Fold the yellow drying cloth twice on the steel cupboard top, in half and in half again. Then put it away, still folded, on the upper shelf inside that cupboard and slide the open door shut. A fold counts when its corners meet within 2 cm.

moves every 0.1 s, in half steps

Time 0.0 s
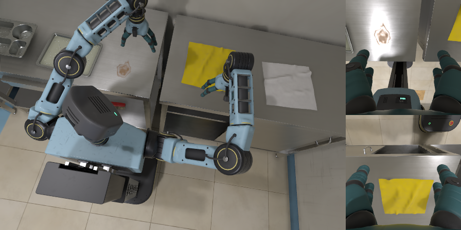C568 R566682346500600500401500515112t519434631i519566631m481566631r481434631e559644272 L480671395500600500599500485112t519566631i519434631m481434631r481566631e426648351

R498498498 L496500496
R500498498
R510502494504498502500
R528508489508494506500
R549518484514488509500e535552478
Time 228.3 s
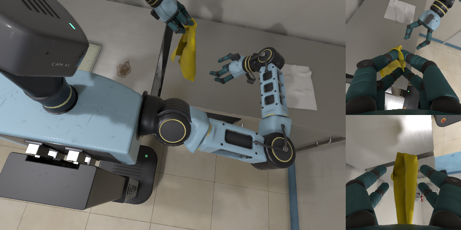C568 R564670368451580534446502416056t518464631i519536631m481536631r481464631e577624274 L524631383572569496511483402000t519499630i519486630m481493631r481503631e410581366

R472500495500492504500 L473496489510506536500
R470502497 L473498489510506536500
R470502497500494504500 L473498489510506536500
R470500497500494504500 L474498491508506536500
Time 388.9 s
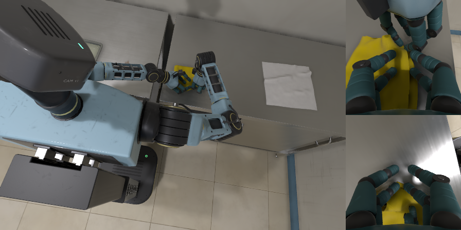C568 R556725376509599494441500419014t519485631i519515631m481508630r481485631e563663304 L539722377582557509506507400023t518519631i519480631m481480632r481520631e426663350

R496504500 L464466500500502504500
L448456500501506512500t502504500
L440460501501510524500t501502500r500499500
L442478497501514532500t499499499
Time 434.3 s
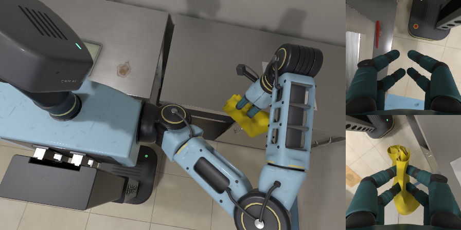C568 R569631310500600500565500576003t519491629i519510630m481510630r481492631e553598239 L373732342527596505503504400013t518515631i519486631m481497628r481515631e325617308

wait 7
R500502500 L500502500
R500508500e498508498 L500506500e500508500
R500516500e498516498 L500514500e498514498
R500524500e498524500 L500522500e500524498
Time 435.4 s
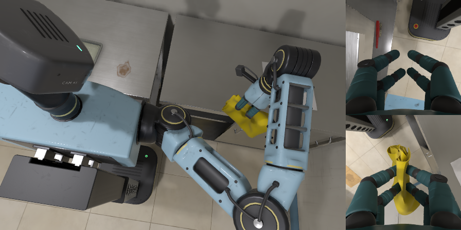C568 R569632310500600500565500576003t519491629i519510630m481510630r481492631e553599239 L373733342527596505503504400013t518515631i519486631m481497628r481515631e325618308

R500532500e500534500 L500532500e500532498
R500540500e500542500 L500542500e500542500
R500548500e500552500 L500550500e500550500
R500558500e500560498 L500558500e500558500
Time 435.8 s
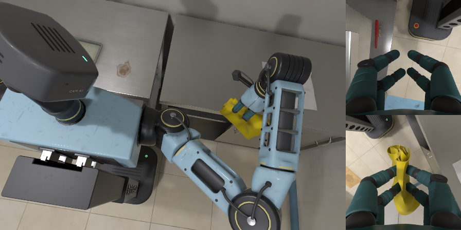C568 R569639310500600500565500576003t519491629i519510630m481510630r481492631e553605239 L373739342527596505503504400013t518515631i519486631m481497628r481515631e325624308

R500566500500498500500e500564498 L500566500e500564502
R500572500e500566496 L500572500e500570506
R500570498e498564496 L500570500e500568506
R500568498e498564498 L500568500e500566504
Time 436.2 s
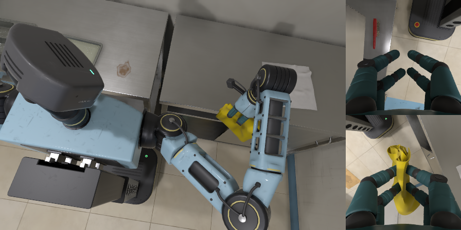C568 R569650310500600500565500576003t519491629i519510630m481510630r481492631e553615239 L373750343527596505503504400013t518515631i519486631m481497628r481515631e325634309

R500566500e500564498 L500566498e500564502
R500564500e500562500 L500564498e500562502
R500562500e500562500 L500562500e500562500
R500560500e500562500 L500560500e500562498
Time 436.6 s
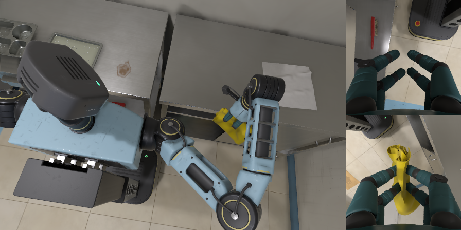C568 R569660310500600500565500576003t519491629i519510630m481510630r481492631e553624239 L373760342527596505503504400013t518515631i519486631m481497628r481515631e325644310

R500560500e500564500 L500560500e500562498
R500562500e500564500 L500562500e500562500
R500564500e500564500 L500564500e500564500
R500564500e500564498 L500564500e500564500
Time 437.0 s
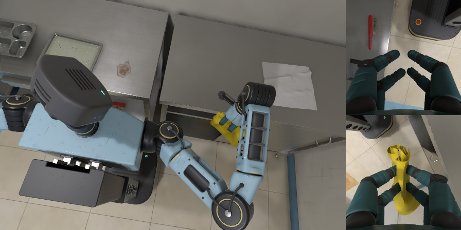C568 R569670310500600500565500576003t519491629i519510630m481510630r481492631e553634239 L373770342527596505503504400013t518515631i519486631m481497628r481515631e325654309

R500560500e500562500 L500562500e500562500
R500562500e500562498 L500562500e500562500
R500560500e500562500 L500560498e500560500
R500562500e500562498 L500560500e500562500
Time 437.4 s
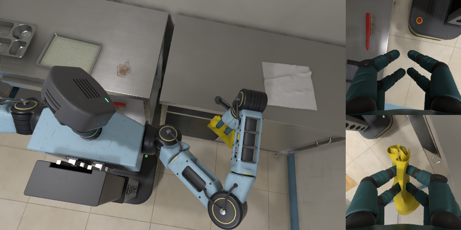C568 R569679310500600500565500576003t519491629i519510630m481510630r481492631e553644239 L373780342527596505503504400013t518515631i519486631m481497628r481515631e325664309

R500560500e500562500 L500560498e500560500
R500560498e500562498 L500562500e500562500
R500558498e500560498 L500560500e500560500
R500556500e500558498 L500556500e500558500
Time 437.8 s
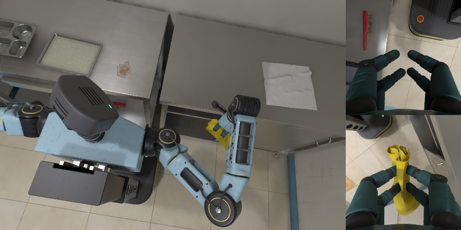C568 R569689310500600500565500576003t519491629i519510630m481510630r481492631e553653239 L373789342527596505503504400013t518515631i519486631m481497628r481515631e325673309

R500558500e500558500 L500558500e500558502
R500558500e500558500 L500556500e500558500
R500556500e500558500 L500556500e500556498
R500556500e500558500 L500556500e500558498
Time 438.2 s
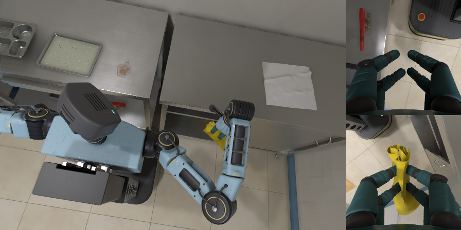C568 R569697310500600500565500576003t519491629i519510630m481510630r481492631e553662239 L373798342527596505503504400013t518515631i519486631m481497628r481515631e325682309

R500558500e500560500 L500558500e500558500
R500562500e500562498 L500562500e500562500
R500562500e500560498 L500562500e500562500
R500558500e500558498 L500560500e500558502
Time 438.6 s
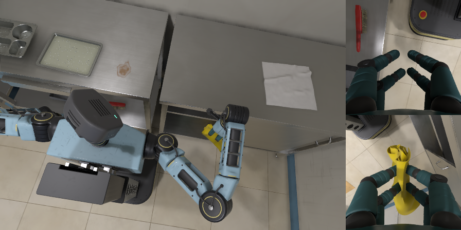C568 R569707310500600500565500576003t519491629i519510630m481510630r481492631e553672239 L373807342527596505503504400013t518515631i519486631m481497628r481515631e325692309

R500556500e500556500 L500556498e500556500
R500556500e500558500 L500556500e500556500
R500558500e500560500 L500558500e500558498
R500558500e500562500 L500558500e500560498
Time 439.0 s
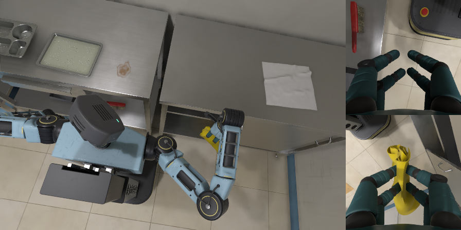C568 R569716310500600500565500576003t519491629i519510630m481510630r481492631e553680239 L373816342527596505503504400013t518515631i519486631m481497628r481515631e325700309

R500560500e500562498 L500562500e500562500
R500560500e500560498 L500558500e500560500
R500556498e500558498 L500556500e500556500
R500550498e500554500 L500550498e500552496
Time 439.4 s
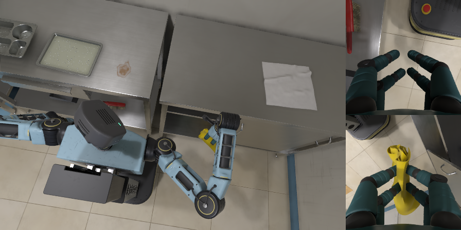C568 R569725310500600500565500576003t519491629i519510630m481510630r481492631e553690239 L373825342527596505503504400013t518515631i519486631m481497628r481515631e325710309

R500542500e500552502 L500544498e500548492
R500534500e500544502 L500536500e500540492
R500526500e500532502 L500526500e500530494
R500518500e500520498 L500516500
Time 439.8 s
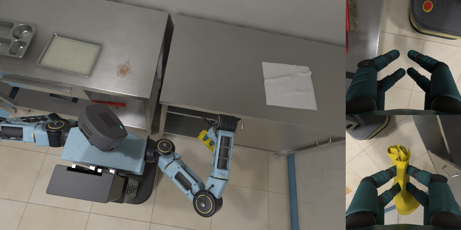C568 R569730310500600500565500576003t519491629i519510630m481510630r481492631e553697239 L373831342527596505503504400013t518515631i519486631m481497628r481515631e325716308

R500510500
hold
hold
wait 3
R500504500 L500506500
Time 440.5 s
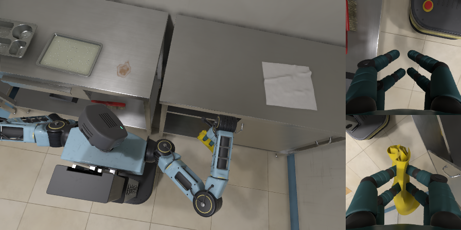C568 R569731310500600500565500576003t519491629i519510630m481510630r481492631e553698239 L373831342527596505503504400013t518515631i519486631m481497628r481515631e325717308

R500514500e500514498 L500514500e500514500
R500526500e500526498 L500526500e500526500
R500538500e500540500 L500538500e500540498
R500548500e500550500 L500548500e500550500
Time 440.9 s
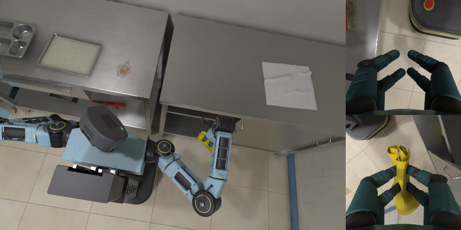C568 R569735310500600500565500576003t519491629i519510630m481510630r481492631e553701239 L373836342527596505503504400013t518515631i519486631m481497628r481515631e325720308

R500560500e498558498 L500560500e500558504
R500570500e498564496 L500570500e500566508
R500572498e498566496 L500572500e500568506
R500568500e500564498 L500566500e500566504
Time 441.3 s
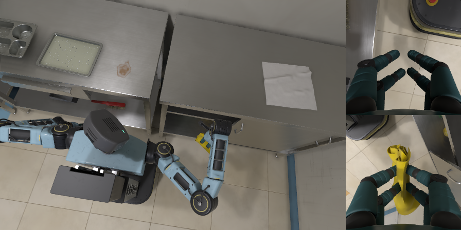C568 R569746310500600500565500576003t519491629i519510630m481510630r481492631e553710239 L373846342527596505503504400013t518515631i519486631m481497628r481515631e325730309

R500562500e500562498 L500562500e500562500
R500560500e500560500 L500560500e500560500
R500560500e500562500 L500560500e500562500
R500560500e500562500 L500562500e500562500
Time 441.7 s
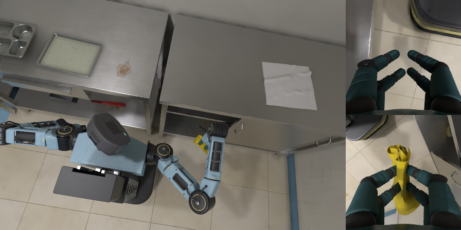C568 R569755310500600500565500576003t519491629i519510630m481510630r481492631e553720239 L373856342527596505503504400013t518515631i519486631m481497628r481515631e325740309

R500562500e500564500 L500562500e500562500
R500562500e500564500 L500562500e500564500
R500562500e500564500 L500562500e500564500
R500566500e500564498 L500566500e500566500
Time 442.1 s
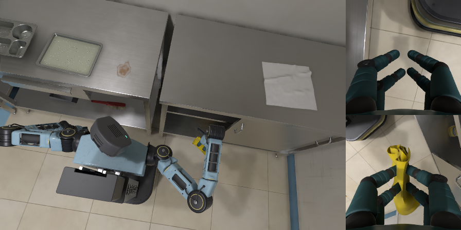C568 R569765310500600500565500576003t519491629i519510630m481510630r481492631e553730239 L373865342527596505503504400013t518515631i519486631m481497628r481515631e325749309

R500562500e500562498 L500562500e500562500
R500560500e500560498 L500560500e500560500
R500558500e500560498 L500558498e500558500
R500558500e500560500 L500558500e500558500
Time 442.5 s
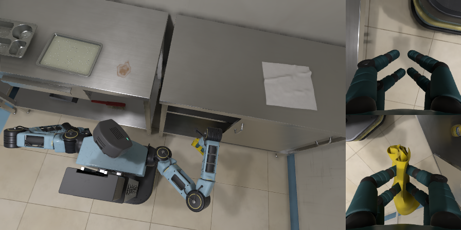C568 R569774310500600500565500576003t519491629i519510630m481510630r481492631e553739239 L373875342527596505503504400013t518515631i519486631m481497628r481515631e325759309

R500558500e500560500 L500560500e500560500
R500560500e500562498 L500562500e500562500
R500558500e500560498 L500558500e500560498
R500560500e500560498 L500558500e500558500
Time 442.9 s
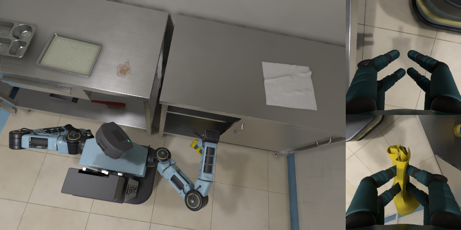C568 R569784310500600500565500576003t519491629i519510630m481510630r481492631e553748239 L373884342527596505503504400013t518515631i519486631m481497628r481515631e325768309

R500558500e500558498 L500558500e500558500
R500554500e500556500 L500554500e500554498
R500544500e500554502 L500546500e500550492
R500534500e500544502 L500534500e498538490
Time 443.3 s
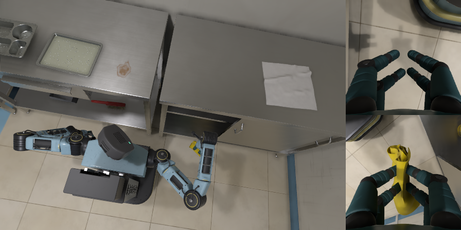C568 R569792310500600500565500576003t519491629i519510630m481510630r481492631e553757239 L373892342527596505503504400013t518515631i519486631m481497628r481515631e325777309

Re500528500
L500510500
hold
hold
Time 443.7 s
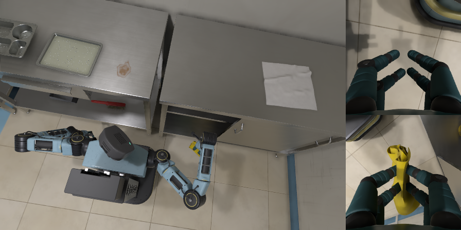C568 R569793310500600500565500576003t519491629i519510630m481510630r481492631e553761239 L373894342527596505503504400013t518515631i519486631m481497628r481515631e325780308

hold
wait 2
R505504522512496497500
R512508545524494495500
R517512571536490490500
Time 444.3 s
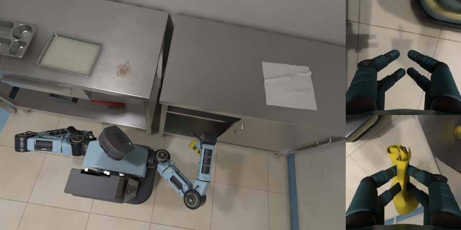C568 R570794313501600504564496577003t519491629i519510630m481510630r481492631e554762240 L373894342527596505503504400013t518515631i519486631m481497628r481515631e325780308

R522512585541488488500
R522514595545486488500
R523514599547484486500
R523514599549484486500
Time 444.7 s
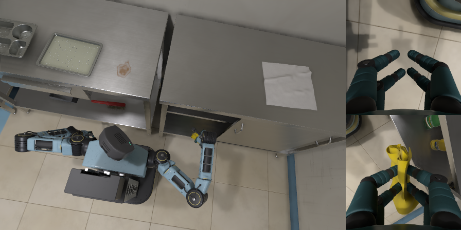C568 R573796327506596526558476578003t519491629i519510630m481510630r481492630e558766241 L373894342527596505503504400013t518515631i519486631m481497628r481515631e325780308

R523514599549486484500
R525514599549486482500
R525514597549488482500
R520512589545488482500
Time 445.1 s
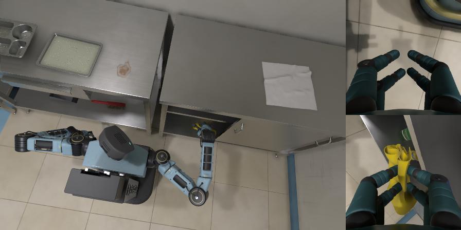C568 R577798343511586550549452573003t519491629i519510630m481510630r481492630e561770243 L373894342527596505503504400013t518515631i519486631m481497628r481515631e325780308

R518510575537490484500
R510506552526494489500
R505502528516496493500
hold
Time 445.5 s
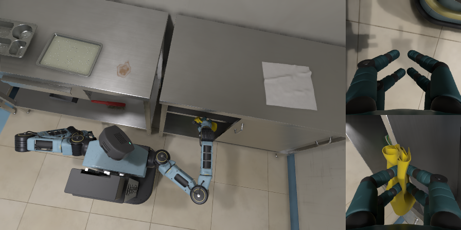C568 R579799353513577563543438566003t519491629i519510630m481510630r481492630e562772244 L373894342527596505503504400013t518515631i519486631m481497628r481515631e325780308

hold
hold
hold
hold
R511504524498498498500
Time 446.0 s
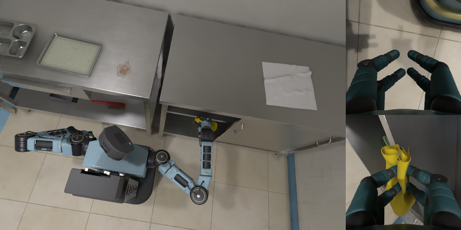C568 R579799354514575564542437565003t519491629i519510630m481510630r481492630e562772244 L373894342527596505503504400013t518515631i519486631m481497628r481515631e325780308

R520508549496496494500
R529514573494494492500
R532514583494494490500
R532514585494492490500
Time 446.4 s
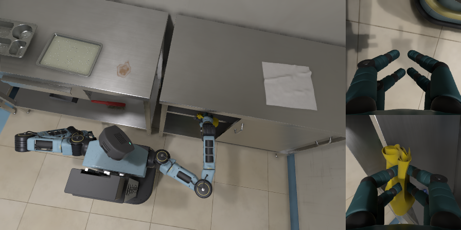C568 R583801362514577562539438568003t519491629i519510630m481510630r481492630e569772253 L373894342527596505503504400013t518515631i519486631m481497628r481515631e325780308

R532514587494492490500
R530514587494494492500
R530512589492496494500
R526512589492498496500
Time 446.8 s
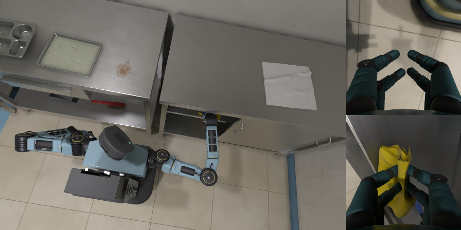C568 R588803376515579559534440572003t519491629i519510630m481510630r481492630e576775268 L373894342527596505503504400013t518515631i519486631m481497628r481515631e325780308

R524512589490498498500
R522510591490500500500
R522510589490500500500
R520510583492502502500
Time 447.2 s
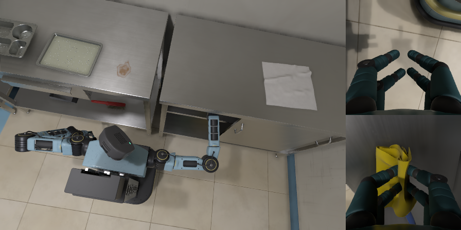C568 R592805390514583555533444576003t519491629i519510630m481510630r481492630e580782287 L373894342527596505503504400013t518515631i519486631m481497628r481515631e325780308

R515508573492500500500
R510506552
hold
hold
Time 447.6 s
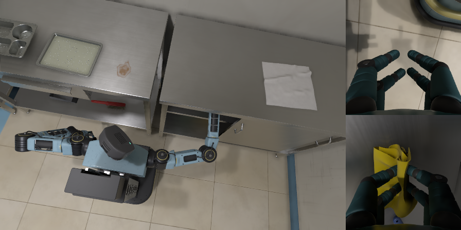C568 R594806399513585551534448578003t519491629i519510630m481510630r481492630e579786300 L373894342527596505503504400013t518515631i519486631m481497628r481515631e325780308

hold
hold
hold
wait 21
R498510496498500500500
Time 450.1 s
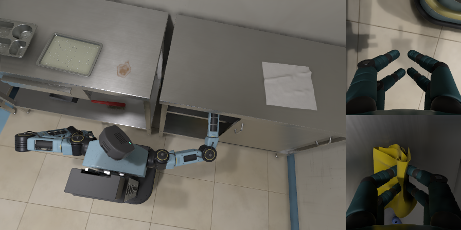C568 R594806400514585551533447578003t519491629i519510630m481510630r481492630e579786300 L373894342527596505503504400013t518515631i519486631m481497628r481515631e325780308

R496520494496500502500
R496526492490500502500
R496524490484500505500
R496516490480500505500e495500528
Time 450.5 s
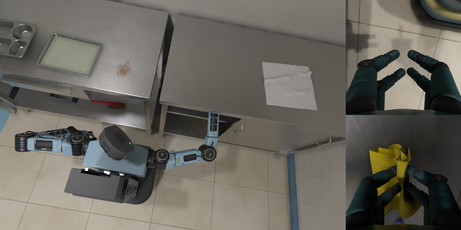C568 R594810398512588547535452581003t519491629i519510630m481510630r481492630e578787301 L373894342527596505503504400013t518515631i519486631m481497628r481515631e325780308

R496510490478500505500e496494532
R494508490476500505500e492498532
R496506490478500505500
R496504494484500505500
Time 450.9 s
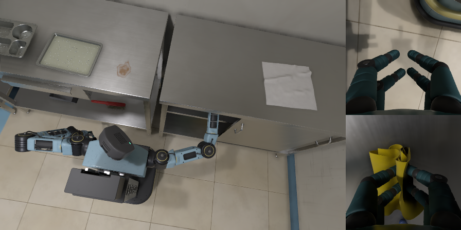C568 R593811397510593536536463586003t519491629i519510630m481510630r481492630e577786305 L373894342527596505503504400013t518515631i519486631m481497628r481515631e325780308

R498502496490500502500
hold
hold
hold
hold
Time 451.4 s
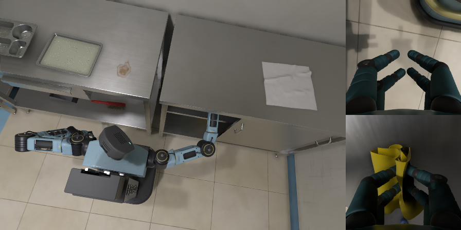C568 R593811397509594533536466587003t519491629i519510630m481510630r481492630e577786307 L373894342527596505503504400013t518515631i519486631m481497628r481515631e325780308

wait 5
Rt499489501i500505500m500503499r500497499
Rt499487502i500510503m500509502r500495500
Rt500487502m500509502r500494500
Ri500510502m500510502r500493500
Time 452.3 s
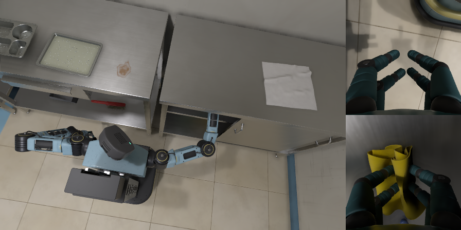C568 R593812397509594533536466587023t519479631i519517632m481518632r481487630e577787308 L373894342527596505503504400013t518515631i519486631m481497628r481515631e325780308

Ri500508501m500509501r500493501
Ri500508500m500508501r500492501
Ri500508500m500508500r500492501
Ri500508500m500508500
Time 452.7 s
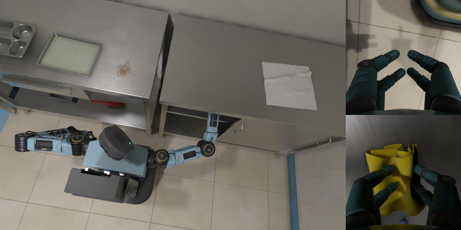C568 R593812397509594533536466587033t519477631i519527632m481527632r481479631e577787308 L373894342527596505503504400013t518515631i519486631m481497628r481515631e325780308

Ri500508500m500508500
Ri500508500m500508500
Ri500508499m500508499
Ri500508499m500507499
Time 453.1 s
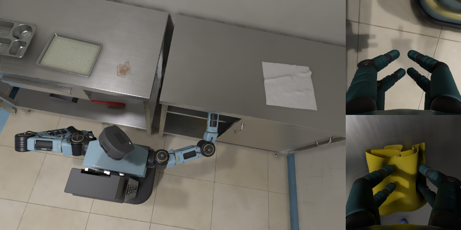C568 R593812397509594533536466587042t519477631i519535632m481536632r481478631e577787308 L373894342527596505503504400013t518515631i519486631m481497628r481515631e325780308

Ri500507499m500507499
hold
hold
R500490500508500498500
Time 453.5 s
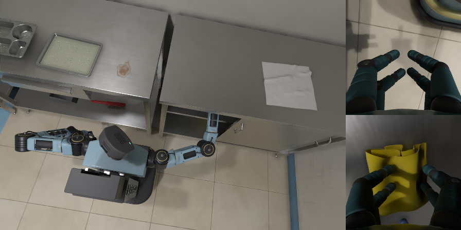C568 R593812397509594533536466587048t519477631i519541631m481541631r481478631e577787308 L373894342527596505503504400013t518515631i519486631m481497628r481515631e325780308

R500478502516500495500
R498472502524500495500
R498472502528500493500
R498476502528500493500
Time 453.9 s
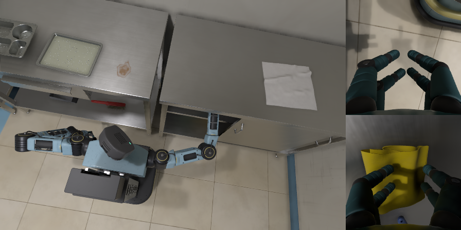C568 R593808397512589544535455582048t519476631i519541631m481542631r481476631e578786303 L373894342527596505503504400013t518515631i519486631m481497628r481515631e325780308

R498480502526500495500
R498486500518500497500
hold
hold
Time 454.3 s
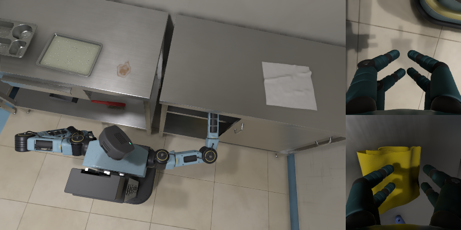C568 R593806398514584552534447577048t519476631i519541631m481542631r481476631e579785298 L373894342527596505503504400013t518515631i519486631m481497628r481515631e325780308

hold
hold
R499486474512502497500t500498500i500492500m500492500r500498500
R499476446524506497500i500488500m500488500
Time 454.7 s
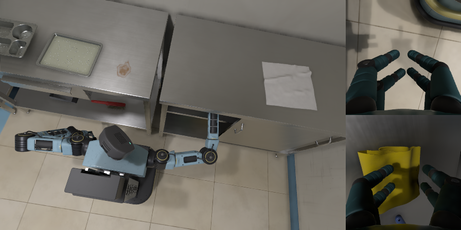C568 R593805397514583554534444576046t519475631i519538631m481538631r481476631e579785296 L373894342527596504503504400013t518515631i519486631m481497628r481515631e325780308

R502470410530512501500i500488500r500498500
R505472386528516509500i500497500m500497500r500500499
R510476371521522517500t500504498i500497499m500497499r500506498
R514480365517528523500t500499500i500496500m500495500r500499500e449444348
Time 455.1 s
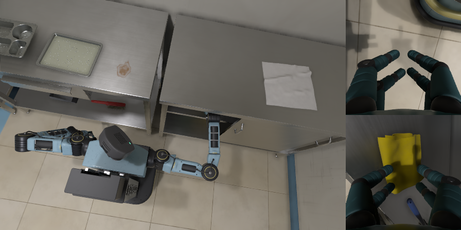C568 R594801380517574564543435563038t519476631i519530631m481531631r481477630e577776273 L373894342527596505503504400013t518515631i519486631m481497628r481515631e325780308

R518482363511534528500t500499500e442460365
R522484361509538532500m500496500
R526484363506538534500i500498500
R528480365504538534500
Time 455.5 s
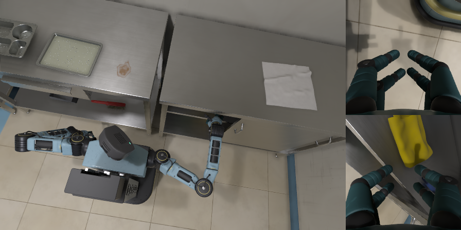C568 R597798359519574565563440549036t519474631i519527631m481527631r481474631e568770252 L373894342527596505503504400013t518515631i519486631m481497628r481515631e325780308

R534468370501532530500
R538454376501526524500
R544444380499522518500
R547440384499518516500e470520465
